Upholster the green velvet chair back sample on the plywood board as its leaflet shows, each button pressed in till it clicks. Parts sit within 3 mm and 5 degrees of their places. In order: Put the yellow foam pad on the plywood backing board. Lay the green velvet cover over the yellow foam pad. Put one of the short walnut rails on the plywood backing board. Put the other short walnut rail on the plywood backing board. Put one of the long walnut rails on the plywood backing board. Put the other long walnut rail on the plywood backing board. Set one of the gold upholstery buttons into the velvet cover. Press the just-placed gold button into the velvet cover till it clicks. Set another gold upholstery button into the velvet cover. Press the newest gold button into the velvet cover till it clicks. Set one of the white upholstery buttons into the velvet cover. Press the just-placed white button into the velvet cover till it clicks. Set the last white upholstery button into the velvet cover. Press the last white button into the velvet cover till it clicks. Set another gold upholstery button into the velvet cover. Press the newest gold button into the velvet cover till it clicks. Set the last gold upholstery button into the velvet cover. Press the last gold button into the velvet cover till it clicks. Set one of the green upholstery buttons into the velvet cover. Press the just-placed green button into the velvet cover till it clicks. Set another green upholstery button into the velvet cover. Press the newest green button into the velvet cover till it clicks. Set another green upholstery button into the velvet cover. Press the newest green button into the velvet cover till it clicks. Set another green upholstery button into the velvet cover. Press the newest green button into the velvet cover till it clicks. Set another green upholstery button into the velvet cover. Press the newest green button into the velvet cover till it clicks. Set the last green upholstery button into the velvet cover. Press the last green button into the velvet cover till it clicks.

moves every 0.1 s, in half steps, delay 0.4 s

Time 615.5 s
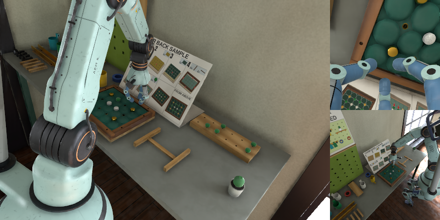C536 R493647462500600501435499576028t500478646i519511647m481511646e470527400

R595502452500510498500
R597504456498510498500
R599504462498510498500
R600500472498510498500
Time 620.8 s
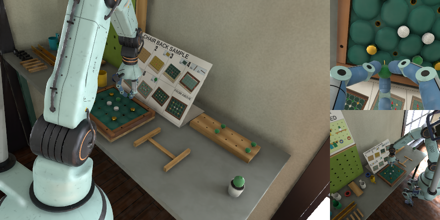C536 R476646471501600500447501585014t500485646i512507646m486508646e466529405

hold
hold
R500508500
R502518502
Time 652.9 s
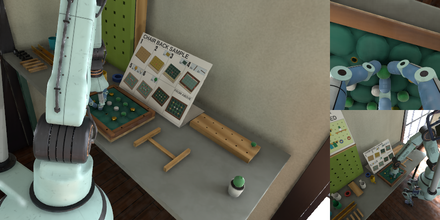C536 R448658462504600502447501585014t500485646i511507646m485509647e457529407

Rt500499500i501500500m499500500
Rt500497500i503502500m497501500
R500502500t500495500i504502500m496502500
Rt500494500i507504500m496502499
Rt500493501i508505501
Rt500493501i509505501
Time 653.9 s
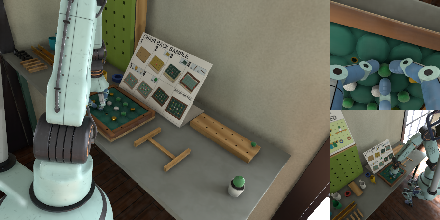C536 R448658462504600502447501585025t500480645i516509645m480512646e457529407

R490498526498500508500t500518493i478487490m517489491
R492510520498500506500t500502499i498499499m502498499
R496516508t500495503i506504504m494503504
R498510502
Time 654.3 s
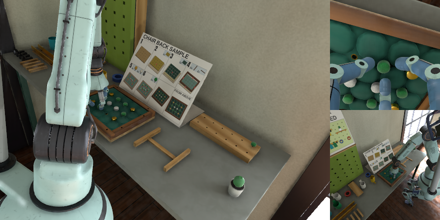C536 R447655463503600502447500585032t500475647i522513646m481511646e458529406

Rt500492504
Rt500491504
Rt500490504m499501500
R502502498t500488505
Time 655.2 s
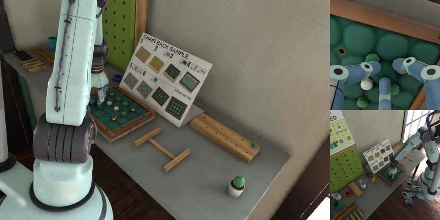C536 R446656467500600500447500585026t500481646i518511647m481511647e458529407

R606494474
R606498474498502498500t500502499
R604500478
R604500480500502498500
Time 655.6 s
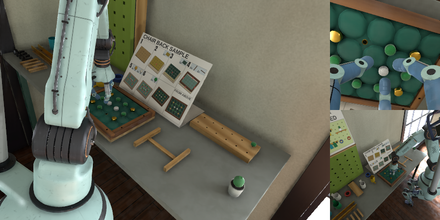C536 R458648463499600501447499585030t500475648i519511647m481511647e462525399

R606500478500502498500
R604500474
R604500472500502498500
R606502472
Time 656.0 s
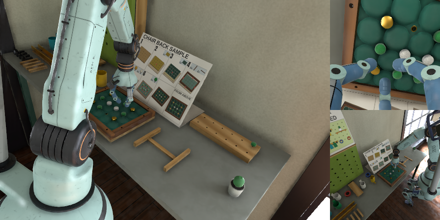C536 R481647458499600500448500585028t500478647i519511647m481511647e467525396

R604504474498502498500
R604504476
R604502478500502498500
R604502476500502498500
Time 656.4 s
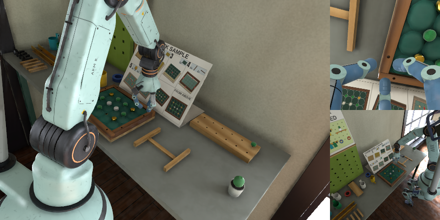C536 R504647452499600501449499586028t500478647i519511647m481511647e473526396

R606502476
R604502476
R602502476500502498500
R602502476
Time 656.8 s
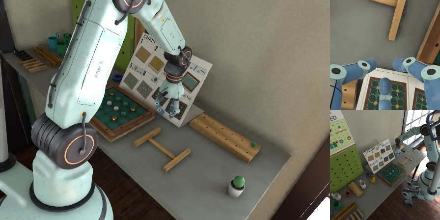C536 R527648447499600501450499587028t500478647i519511647m481511647e482530398

R606502474498502498500
R606502472
R606502472500502498500
R606500474
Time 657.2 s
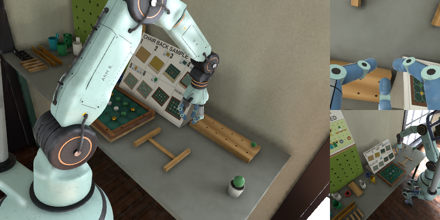C536 R550648441499600501451499587028t500478647i519511647m481511647e494536400

R604500476500502498500
R604498474
R604498472500502498500
R602502474
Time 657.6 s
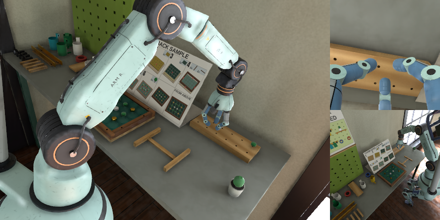C536 R573648435499600500452500588028t500478647i519511647m481511647e507545400

R598510478500502498500
R568532485
R538552491
R514554498
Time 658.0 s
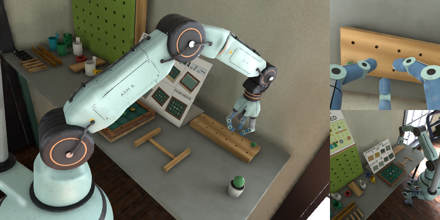C536 R596648429499600500453500588028t500478647i519511647m481511647e522560398

R504544500
R500526500
R498508500
hold
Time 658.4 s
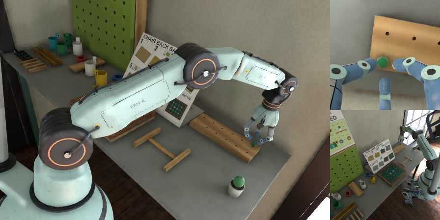C536 R609655426499600500454500589028t500478647i519511647m481511647e530573397

hold
Rt500505500i496497500m505497500
hold
Rt500505500i495497500
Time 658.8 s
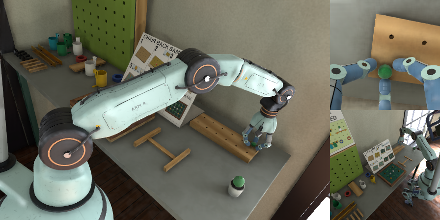C536 R609660426500600500454500589028t500478647i519511647m481511647e530574398

Rt500505500i495497500m505497500
R500496500t500503500i495497500m501499500
R500476500t500503499i496498498m504497498
R498450500t500507496i490494494m511494494
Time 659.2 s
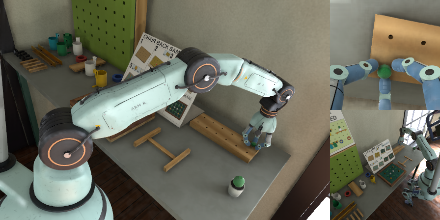C536 R609660426500600500454500589020t500482647i516509647m485509647e530573398

R486432504t500512493i486492490m516491490
R468432505t500509495i489493493m513493493
R438454513
R412480519i489494494
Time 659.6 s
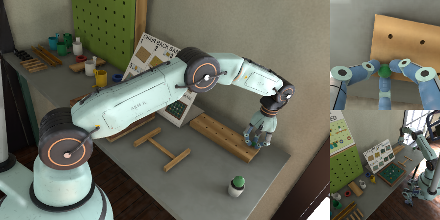C536 R609656426500600500454500589017t500483647i514508647m485508647e529571397

R400496518500498502500t500510496i488494494m513493493
R398500516t500511495i486493493m515492492
R400500516500498502500t500512494i485492491m516491490
R402498518i484492491m516490490
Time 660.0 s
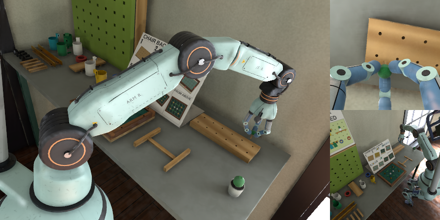C536 R599645428501600500454500589015t500484646i513507646m486508647e519556398

R402498518500498500500
R402500516
R398502516500498502500
R398502518
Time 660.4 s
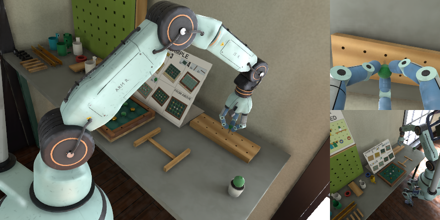C536 R577645432500600500453500588015t500484646i513507646m487508646e504542398

R400502518500498502500
R398502518
R400500518500498502500
R400500516
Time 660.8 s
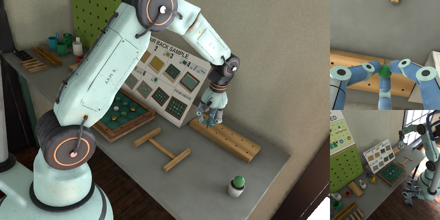C536 R555645436501600500452500587015t500484646i513507646m486508646e491533397

R400500516500498502500
R400500518
R400500518500498502500
R400500518
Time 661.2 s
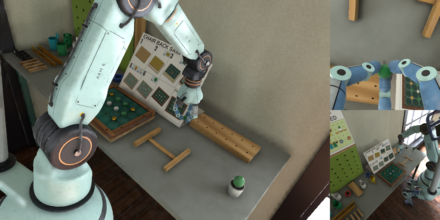C536 R533645440501600500450500587015t500484646i513507646m486508646e480528395

R398498520500498502500
R398498522
R400498520500498502500
R400498520
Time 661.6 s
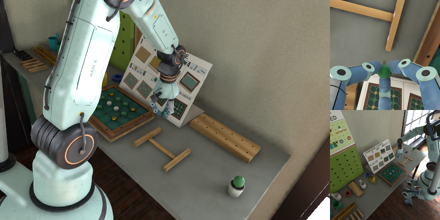C536 R510645444501600500449500586015t500484646i513507646m486508646e471524391

R398500520500498502500
R400500520
R402500518500498502500
R408506516
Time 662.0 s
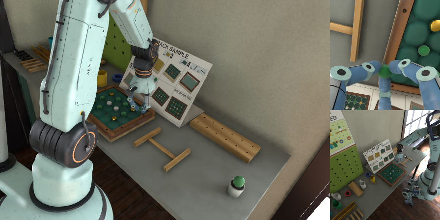C536 R488645448501600500448501585015t500484646i513507646m486508646e465522389

R428522511
R454536505
R478528504
hold
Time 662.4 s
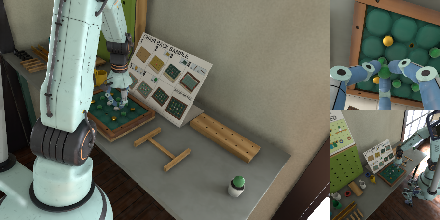C536 R466645452501600500447501585015t500484646i513507646m486508646e462522390

hold
hold
R498508502
R498516504
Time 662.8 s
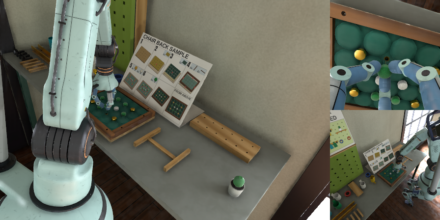C536 R458651453501600499447501585015t500484646i513507646m486508646e461524395

R498522504
R498526502
R500528500
R500526500
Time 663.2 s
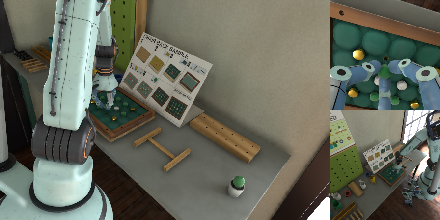C536 R457652453500600500447500585015t500484646i513507646m486508646e461524396

R500514500
R500504500
hold
hold
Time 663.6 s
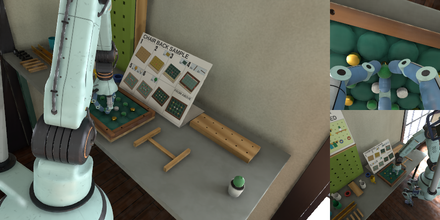C536 R457657454500600500447500585015t500484646i513507646m486508646e461526401

Rt500506497i492496496m509495495
Rt500499500i499500500m501500500
Rt500498500i502501500m498501500
Rt500496500i504502500m497502500
Rt500496500i504502500m497502500
Ri504502500m498502500
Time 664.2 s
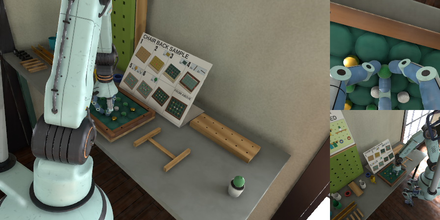C536 R457658454500600500447500585016t500484646i513507646m486508647e461527402

Ri504502501
Rt500498500
R498494502t500498500i503502501m499501500
R496482506t500498500m498501500
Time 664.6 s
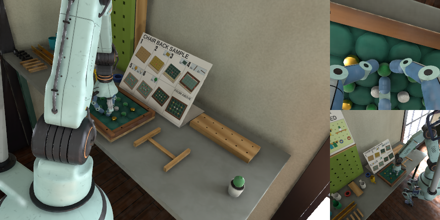C536 R457658454500600500447500585022t500480646i516509645m483509647e461526401

R492480514t500500501
R488490524
R488504522
R492514512
R498514502t500499500
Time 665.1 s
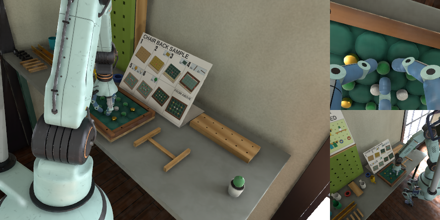C536 R457656455500600500447500585027t500478646i519510646m481510647e461526400

R498512500
hold
R498510500502500502500t500498501
hold
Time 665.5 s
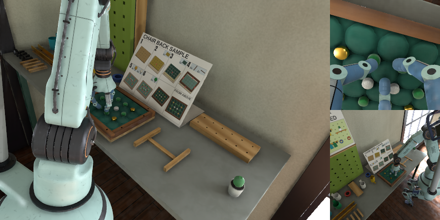C536 R455656458500600499447501585027t500479646i519511646m481511647e461527403

Rt500497502
R498496500t500483502i511507500m489507500
R498470500t500467501i521513500m479513500
R496442498t500460499i530518500m470518500
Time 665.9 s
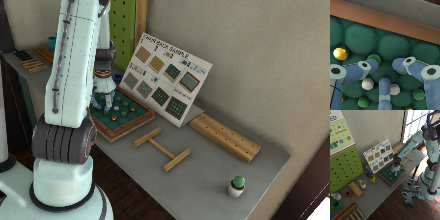C536 R455656458500600499447501585027t500479645i519511646m481511647e461527403

R492426494500506500500t500464499i534520500m466520500
R488424490500512500500t500466499i535520499m465520499
R484424484500516500500t500480500i525514499
R480420480500520500500
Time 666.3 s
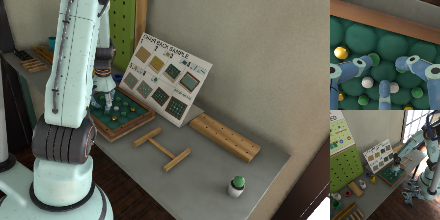C536 R454652458500600500447500585061t500457648i531518647m468518647e461525398

R476418480500522500500t500498500
R476426480498522502500t500499500
R480440484498518502500
R488460490498512500500
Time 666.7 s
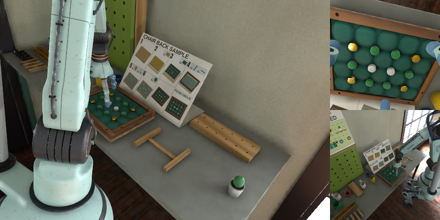C536 R451635455500600501455500589142t500419647i569540647m431540647e461520384

R494482496
hold
hold
hold
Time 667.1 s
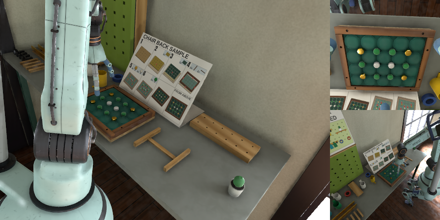C536 R447620451500600501469500595142t500418647i571541646m429541646e462518374

hold
hold
hold
hold
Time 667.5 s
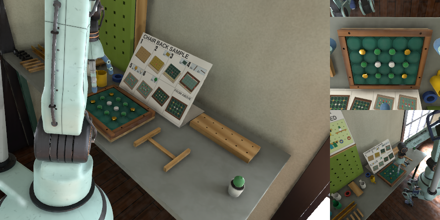C536 R446619451500600500470500595142t500418647i571541646m429541646e462518374

hold
hold
hold
hold
